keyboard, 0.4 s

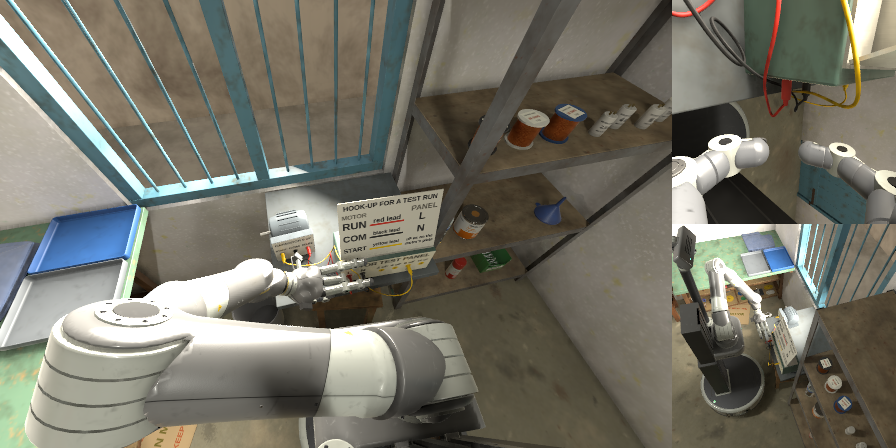R 10 782 312, 72 67 17, 66 -74 13, 26, tips 0 -26 158, 30 125 157, 0 23 160, -30 125 157. Base. Camera 871, 0 81 58, 100 0 0

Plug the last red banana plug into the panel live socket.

> a54 r36 s22 x1
